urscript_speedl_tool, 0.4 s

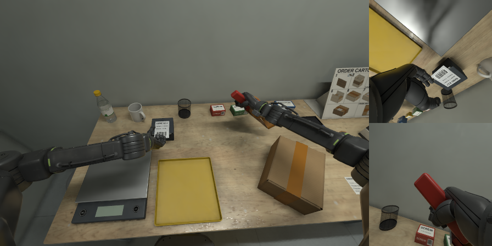R 238 464 535, -62 68 40, 1 -50 86, 0, tips 9 45 90, 20 28 68, 3 27 68, -6 20 66, -17 33 84. L -126 498 383, 12 19 97, -21 -96 21, 35, tips 12 -16 104, 18 -63 105, 3 -63 105, -11 -64 103, -23 -66 92. Base. Head 0 49. Camera 1558, 0 75 66, 100 0 0

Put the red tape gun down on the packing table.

speedl(in_tool([-0.126, -0.064, 0.105, 0.18, -0.33, -0.24]), a=5) # right
rq_move(255) # right
set_thumb([0.000, 0.000, 0.000]) # right
set_index([0.000, 0.000, 0.000]) # right
set_middle([0.000, 0.000, 0.000]) # right
set_ring([0.000, 0.000, 0.000]) # right
set_little([0.000, 0.000, 0.000]) # right
speedl(in_tool([0.022, -0.104, -0.028, -0.29, -0.19, 0.39]), a=5) # left
rq_move(145) # left
set_thumb([0.000, 0.000, 0.000]) # left
set_index([0.000, 0.000, 0.000]) # left
set_middle([0.000, 0.000, 0.000]) # left
set_ring([0.000, 0.000, 0.000]) # left
set_little([0.000, 0.000, 0.000]) # left
set_base([0.000, 0.000, 0.000])
set_head([0.00, 0.00])
